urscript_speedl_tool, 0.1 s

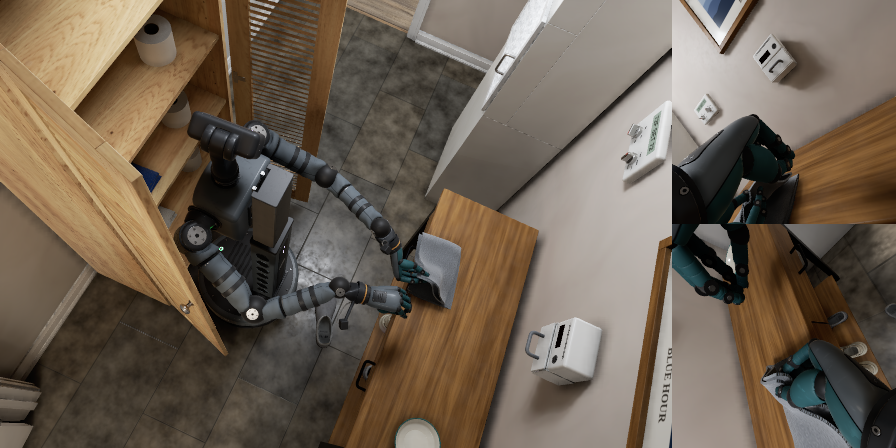R 489 1508 447, 95 7 -30, -25 73 -64, 2, tips 11 36 125, 20 53 126, 3 53 127, -13 47 122, -28 48 109. L 401 1454 317, 69 71 -14, -70 70 14, 0, tips 14 -40 124, 22 -49 125, 5 -50 125, -13 -51 122, -27 -53 109. Camera 2402, 12 92 38, 99 -13 0

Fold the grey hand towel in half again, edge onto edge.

speedl(in_tool([0.020, -0.059, -0.001, 0.14, -0.25, -0.63]), a=5) # right
rq_move(255) # right
set_thumb([0.000, 0.000, 0.000]) # right
set_index([0.000, 0.000, 0.000]) # right
set_middle([0.000, 0.000, 0.000]) # right
set_ring([0.000, 0.000, 0.000]) # right
set_little([0.000, 0.000, 0.000]) # right
speedl(in_tool([-0.004, -0.001, -0.002, 0.00, 0.00, 0.00]), a=5) # left
rq_move(255) # left
set_thumb([0.000, 0.000, 0.000]) # left
set_index([0.000, 0.000, 0.000]) # left
set_middle([0.000, 0.000, 0.000]) # left
set_ring([0.000, 0.000, 0.000]) # left
set_little([0.000, 0.000, 0.000]) # left
